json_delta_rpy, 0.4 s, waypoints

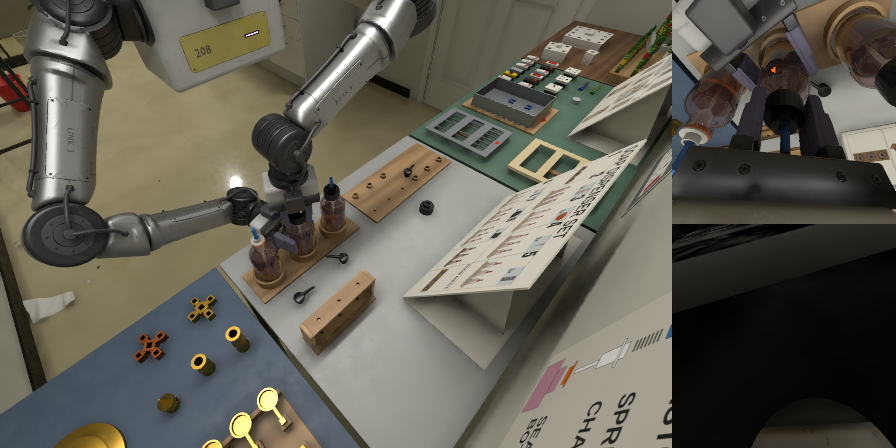R 429 -121 68, 97 26 0, -26 97 0, 55. L 431 -121 139, 0 0 -100, 49 87 0, 34. Base. Camera 789 -329 608, -47 41 -78, 69 73 -3

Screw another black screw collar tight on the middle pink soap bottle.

{"right": {"position": {"x": 0.4, "y": 0.0, "z": -0.1}, "rotation": {"roll": 0.0, "pitch": 0.2, "yaw": 0.1}, "grip": 0.49}, "left": {"position": {"x": 0.4, "y": 0.0, "z": -0.4}, "rotation": {"roll": -0.1, "pitch": 0.0, "yaw": -51.5}, "grip": 0.01}}
